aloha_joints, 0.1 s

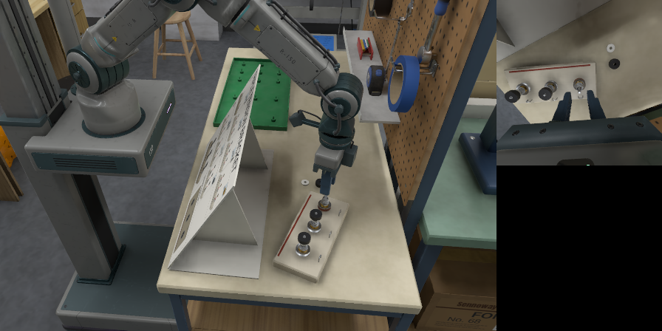R joints 27 45 12 85 -11 52 9, 614 -198 924, 0 0 -100, 37 93 0, 28. Torso joints 540. Base. Camera 504 -848 1546, -8 74 -66, 100 9 -1
[0.476, 0.780, 0.206, 1.477, -0.185, 0.902, 0.161, 0.25, 0.540, 0.000, 0.000, 0.000]

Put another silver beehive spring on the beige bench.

[0.490, 0.807, 0.227, 1.484, -0.215, 0.873, 0.182, 0.25, 0.540, 0.000, 0.000, 0.000]
